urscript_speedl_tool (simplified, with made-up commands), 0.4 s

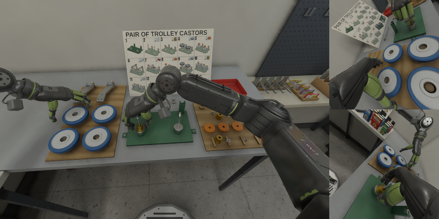R -95 431 305, -2 100 0, -100 -2 -7, 35, tips 15 22 124, 23 72 125, 6 72 125, -10 40 64, -22 40 55. L -370 428 368, -1 100 1, -78 0 -63, 96, tips 15 19 119, 21 -113 120, 4 -113 121, -13 -114 118, -28 -111 98. Base. Head 0 48. Camera 489, 0 75 67, 100 0 0

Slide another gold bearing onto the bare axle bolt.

right: speedl(in_tool([0.000, 0.000, -0.027, 0.00, 0.00, 0.00]), a=5)
right: rq_move(161)
right: set_thumb([0.000, 0.000, 0.000])
right: set_index([0.000, 0.000, 0.000])
right: set_middle([0.000, 0.000, 0.000])
right: set_ring([0.000, 0.000, 0.005])
right: set_little([-0.001, -0.001, 0.007])
left: speedl(in_tool([0.000, 0.000, 0.000, 0.00, 0.00, 0.00]), a=5)
left: rq_move(0)
left: set_thumb([0.000, 0.000, 0.000])
left: set_index([0.000, 0.000, 0.000])
left: set_middle([0.000, 0.000, 0.000])
left: set_ring([0.000, 0.000, 0.000])
left: set_little([0.000, 0.000, 0.000])
set_base([0.000, 0.000, 0.000])
set_head([0.00, 0.00])
